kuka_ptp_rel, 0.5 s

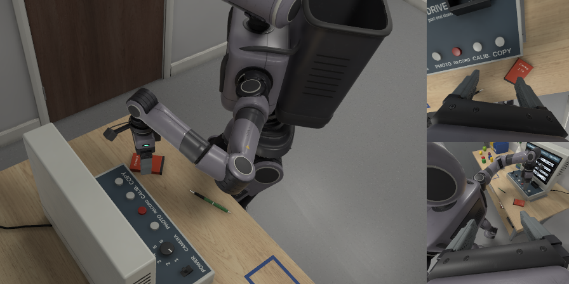R joints 101 26 -45 88 -43 92 -33, 317 -41 405, -34 75 -57, 87 48 10, 94. L joints 74 87 -51 110 -83 112 46, 333 460 137, -1 0 -100, 38 -93 -1, 78. Torso joints 354. Camera 154 1294 1153, -1 -68 -74, -99 -11 11

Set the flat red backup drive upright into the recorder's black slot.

R: PTP_REL {A1 -0.15, A2 0.19, A3 -0.28, A4 0.25, A5 0.06, A6 -0.24, A7 -0.21}
L: PTP_REL {A1 28.39, A2 -15.99, A3 -36.59, A4 -9.09, A5 10.31, A6 2.39, A7 -2.63}
SET_torso({t1 1.8})
